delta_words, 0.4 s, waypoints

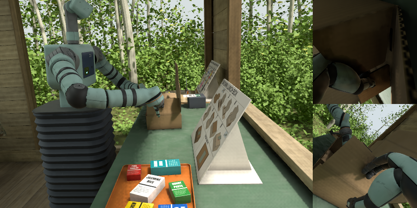R -2 317 1174, 10 87 48, 20 -49 85, 50, tips 13 8 104, 18 71 105, 3 70 105. L 42 388 1479, 86 50 11, -10 -5 99, 0, tips 14 -35 104, 18 -43 104, 6 -44 105. Base. Camera 434, -1 24 97, 100 6 0

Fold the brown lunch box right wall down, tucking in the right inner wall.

R right 3 down 9 away 50 tipnear 4 ccw 4 open 1t500500500i500500500m500501501 L down 4 away 1 tipright 1t507462474i497522487m498511494 B500500500
